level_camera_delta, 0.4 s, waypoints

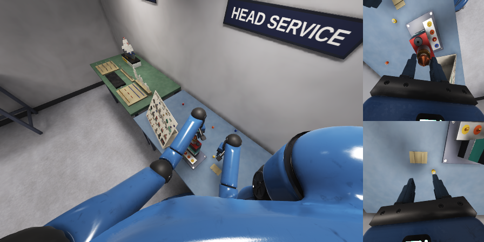R 270 791 291, 0 100 0, -80 0 59, 46. L 88 698 393, 0 100 0, -99 0 -12, 36. Base. Camera 1745, 0 80 60, 100 0 0

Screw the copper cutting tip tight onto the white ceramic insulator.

R500500500 L499499500499396499500 B500500500
